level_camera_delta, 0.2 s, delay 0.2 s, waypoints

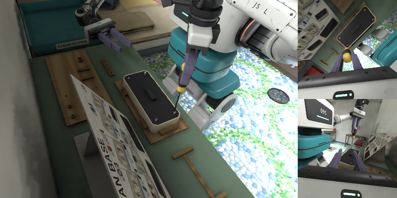R -59 439 668, 74 7 -67, -67 0 -74, 44. L 137 363 425, 0 100 0, 17 0 99, 29. Base. Camera 583, 7 74 67, 100 -9 0

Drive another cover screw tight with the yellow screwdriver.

R500500500500500501499 L500502500500500500472 B500500500
